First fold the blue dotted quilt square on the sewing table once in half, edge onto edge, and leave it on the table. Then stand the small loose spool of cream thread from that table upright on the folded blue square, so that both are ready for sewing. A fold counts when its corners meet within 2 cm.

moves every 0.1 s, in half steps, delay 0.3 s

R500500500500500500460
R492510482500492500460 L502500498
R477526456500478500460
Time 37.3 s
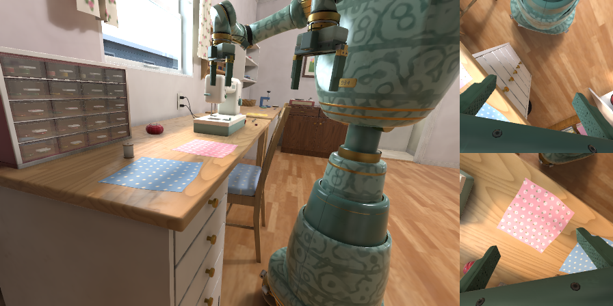C518 R490506457500600501549500413110e514450524 L552505395500600500548500412110e571443326

R467538439500468500489 L502498496
R463544433500464500500 L502498494
R463546429500462502500 L504500496
R463544427498462502500 L504500496
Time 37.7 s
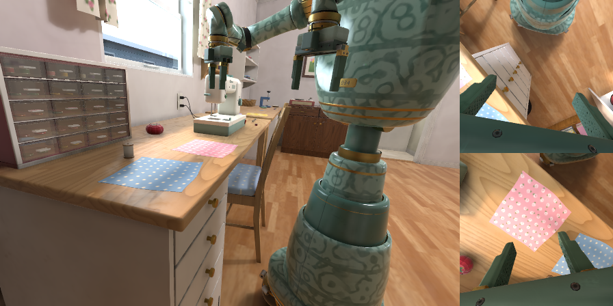C518 R487510450501600501558500419060e512453520 L552505395500600500548500412110e571443325

R461544427498462502500 L504500496
R461544429498464502500 L502498496
R461544429500464502500 L502500496
R461544429500462504500 L504500496
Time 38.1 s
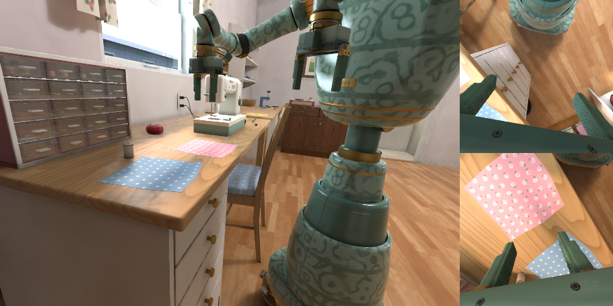C518 R478520435501600501579499438060e507463503 L553505394500600500548500412110e572443324

R463544429498462504500 L504500496
R463544429498464502500 L504498496
R463540435498466502500 L504498496
R467534443498470504500 L504500496
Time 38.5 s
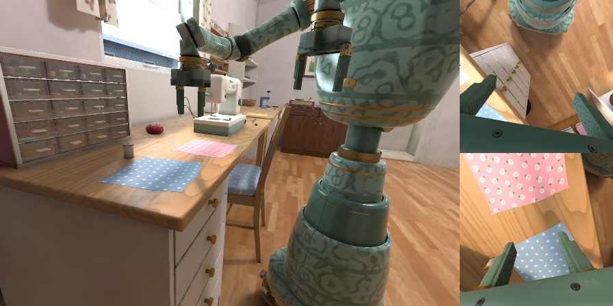C518 R470530419501600501593499463060e506469483 L553505393500600500548500412110e573443324

R479522460498480504500 L502500498
R492508484
hold
hold
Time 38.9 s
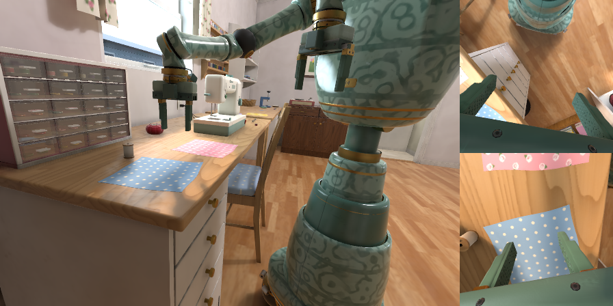C518 R462539406501600500599499486060e508469461 L554505392500600500548500412110e573442323

hold
R500498500
L502504500e496490500
Re496510506 L502510500e492484500
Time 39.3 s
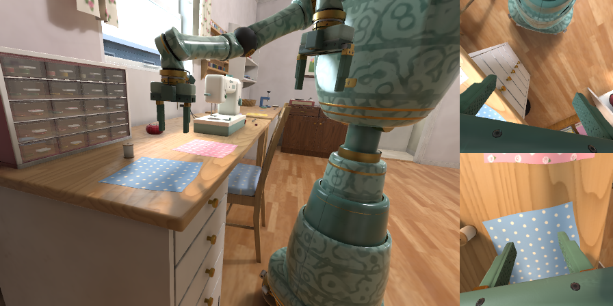C518 R462539405500600500599500488060e509468458 L554505392500600500548500412110e573442323

R500498500e492516510 L500516500e490488500
Re490520512 L500518500e488494502
R500496500e488524514 L500522502e488498502
Re488524514 L500528502e488508500
